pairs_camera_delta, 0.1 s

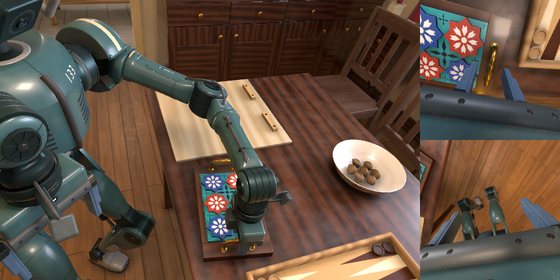R -217 141 428, -8 73 68, -54 55 -64, 110. L 71 235 692, -8 73 68, 12 69 -72, 45. Base. Camera 701, 8 -73 -68

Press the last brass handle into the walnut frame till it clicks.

R: position x=+0 y=+0 z=+0 | L: position x=+1 y=-12 z=-11 rotation rx=+0.0 ry=+0.0 rz=-0.1 | base forward=+0 left=+0 turn_left=+0.0
